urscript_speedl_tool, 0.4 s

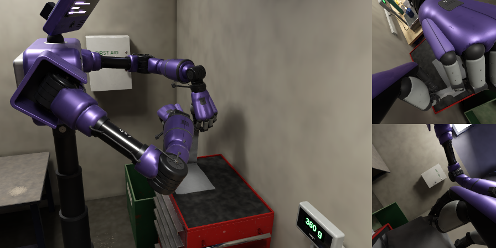R -87 708 1733, 11 79 61, -47 -50 73, 0, tips 27 75 216, 36 98 219, 7 97 220, -22 91 213, -48 95 191. L 78 710 1776, -5 86 51, -38 -49 78, 0, tips 26 -69 217, 37 -91 220, 7 -88 218, -22 -88 213, -48 -91 191. Camera 1049, 1 36 93, 100 -1 0

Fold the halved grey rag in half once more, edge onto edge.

speedl(in_tool([0.033, -0.121, 0.014, 0.00, 0.00, 0.00]), a=5) # right
rq_move(255) # right
set_thumb([0.000, 0.000, 0.000]) # right
set_index([0.000, 0.000, 0.000]) # right
set_middle([0.000, 0.000, 0.000]) # right
set_ring([0.000, 0.000, 0.000]) # right
set_little([0.000, 0.000, 0.000]) # right
speedl(in_tool([0.017, -0.117, 0.022, 0.00, 0.00, 0.00]), a=5) # left
rq_move(255) # left
set_thumb([0.000, 0.000, 0.000]) # left
set_index([0.000, 0.000, 0.000]) # left
set_middle([0.000, 0.000, 0.000]) # left
set_ring([0.000, 0.000, 0.000]) # left
set_little([0.000, 0.000, 0.000]) # left
